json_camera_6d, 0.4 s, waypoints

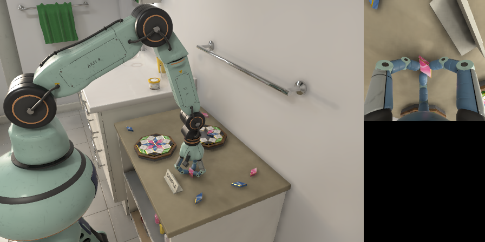R 39 205 1082, 1 86 51, -69 -36 62, 22, tips 0 -19 131, 17 10 132, -17 7 132. Base. Camera 732, -1 -86 -51
{"arm": {"position": [0.039, 0.205, 1.082], "rotation": [-0.722, 0.359, -0.592, -0.692, -0.362, 0.624], "gripper": 0.022, "thumb": [0.000, -0.019, 0.131], "index": [0.017, 0.010, 0.132], "middle": [-0.017, 0.007, 0.132]}, "base": [0.000, 0.000, 0.000]}

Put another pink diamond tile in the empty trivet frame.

{"arm": {"position": [0.043, 0.176, 1.074], "rotation": [-0.704, 0.362, -0.611, -0.711, -0.353, 0.609], "gripper": 0.007, "thumb": [0.000, -0.018, 0.130], "index": [0.012, 0.007, 0.129], "middle": [-0.012, 0.009, 0.130]}, "base": [0.000, 0.000, 0.000]}
